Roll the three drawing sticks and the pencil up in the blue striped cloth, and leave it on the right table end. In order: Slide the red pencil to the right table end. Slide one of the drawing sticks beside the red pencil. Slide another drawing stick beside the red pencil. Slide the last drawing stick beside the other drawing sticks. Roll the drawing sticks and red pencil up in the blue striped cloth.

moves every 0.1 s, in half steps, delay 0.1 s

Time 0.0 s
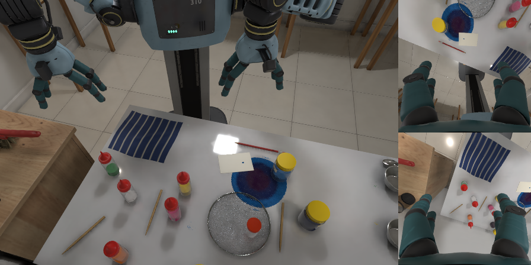C554 R418602355498600498599502516112t519434631i519566631m481566631r481434631e389549425 L526606364501600500400501491112t519566631i519434631m481434631r481566631e574583411

R501498502 L501500502
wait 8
L502500504t500499500i500501500m500501500r500499500
L505508504500492500500t500488500i500512500m500512500r500488500
L509520504500484500500e513502509
L514540506500474500500t500489500i500511500m500511500r500489500e523502515
L519554506500466500500t500489500i500511500m500511500r500489500e532500522
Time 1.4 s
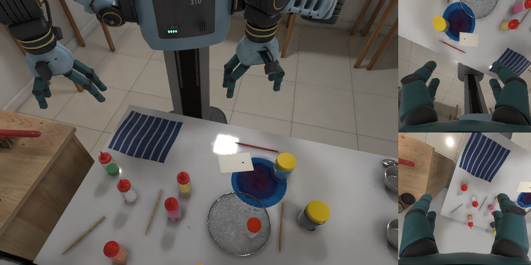C554 R418602355498600498599502516112t519434631i519566631m481566631r481434631e389549425 L527608365502600500401502486096t519555631i519444631m481444631r481556631e575583411

L522562509500460500500t500489498i500511500m500511500r500489500e534502523
L524564508500456500500t500489494i500511496m500511496r500489496e533510521
L522564509498456501500t500487486i500511490m500511490r500489490
L522566509498456501500t500484483i500515484m500515484r500485484
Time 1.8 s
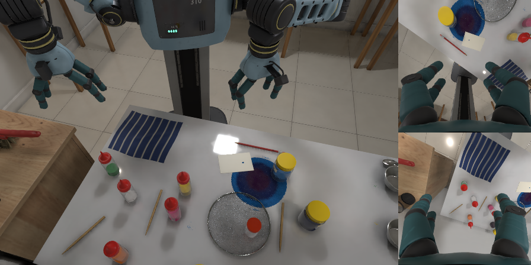C554 R418602356498600498599502516112t519434631i519566631m481566631r481434631e389549425 L530618366502600500407502463070t519542628i519456630m481456630r481544630e581583415

L523566506500456500500t500487486i500515484m500515484r500485484
L525564505500456500500t500491490i500512487m500512487r500488487
L526564507500456500500t500492495i500508491m500508491r500492491
L525564510500456500500t500491497i500508494m500508494r500492494
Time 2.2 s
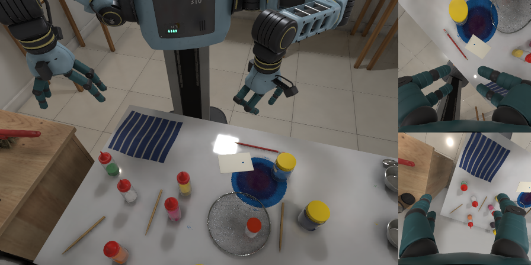C554 R418602355498600498599502516112t519434631i519566631m481566631r481434631e389549425 L533630366501600501419501441038t519526611i519472613m481472613r481528613e586588417

L525566510500456500500t500497499i500508497m500508497r500492497
L525566510500456500500t500499499i500500499m500500499r500500499
L524564508500458500500t500495498i500504497m500504497r500496497
L524564508500456500500t500497500i500503500m500503500r500497500
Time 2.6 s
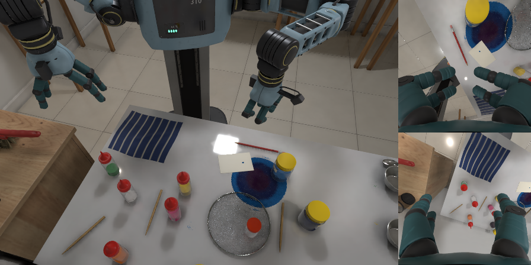C554 R418602356498600498599502516112t519434631i519566631m481566631r481434631e389549425 L537641367501600501437501422027t519521609i519478609m481478609r481522609e590592420

L524564508500456500500t500497498i500507497m500507497r500493497
L523562506498458501500t500495496i500511494m500511494r500489494
L521554505500464500500t500499500i500501500m500501500r500499500
L516542505500472500500t500501502i500498502m500498502r500502502
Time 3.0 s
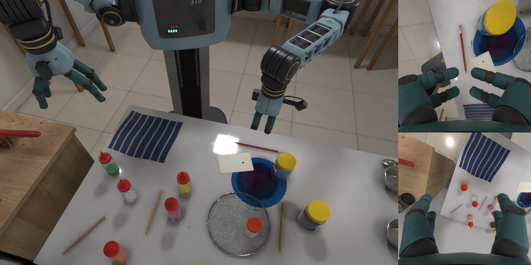C554 R418602355498600498599502516112t519434631i519566631m481566631r481434631e389549425 L541652368501600501459501409014t519516607i519486605m481486605r481514605e593597423

L509524504
R499500503 L505512504500492500500
Li500499501m500499501r500501501
hold
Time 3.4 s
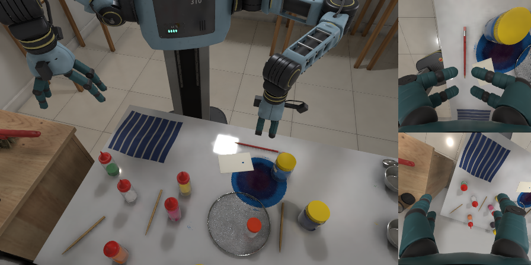C554 R418602356498600498599502516112t519434631i519566631m481566631r481434631e389549425 L542656368501600501468502405019t519517609i519482608m481482608r481518608e594599424

hold
hold
hold
L499498503
L499496503
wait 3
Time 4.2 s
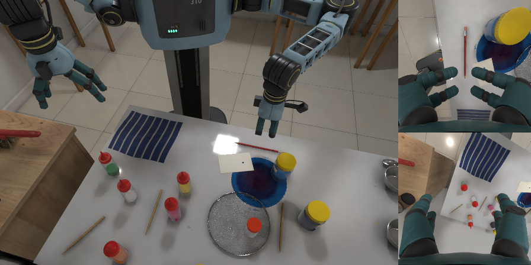C554 R418602356498600498599502516112t519434631i519566631m481566631r481434631e389549425 L542656368501600501468502405019t519517609i519482609m481482609r481518609e594599424

L501514502
L501532502i500501500m500501500r500499500
L500556500e498514496
L498572501
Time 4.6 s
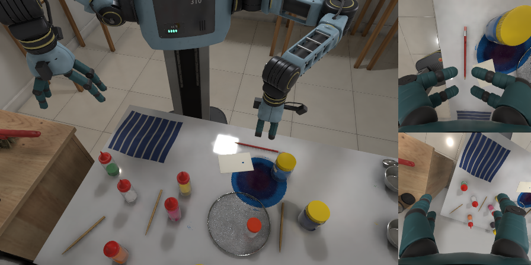C554 R418602356498600498599502516112t519434631i519566631m481566631r481434631e389549425 L542659368501600502468502405019t519517609i519482609m481482609r481518609e594600424

L498582501
L496584502
L496586502
L498582501497500499500
